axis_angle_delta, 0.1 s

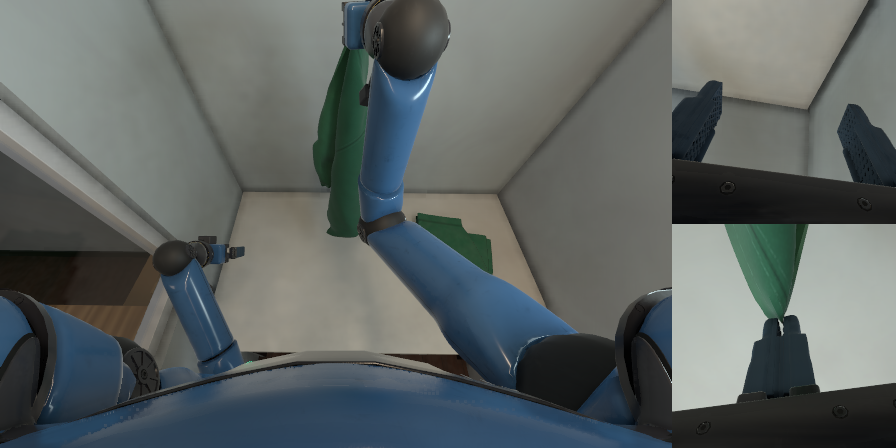R 625 -44 796, 96 16 -21, -17 99 0, 3. L 429 335 295, 50 0 -87, 1 100 0, 94. Base. Head 0 57. Camera 101 0 956, 54 0 -84, 0 -100 0

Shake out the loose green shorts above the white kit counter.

right position: 0.0 0.0 0.1; rotation: 0.14 -0.98 0.15 0.1; gripper: 0.5
left position: 0.0 0.0 0.0
base: 0.0 0.0 0.0
head: -0.1 0.0
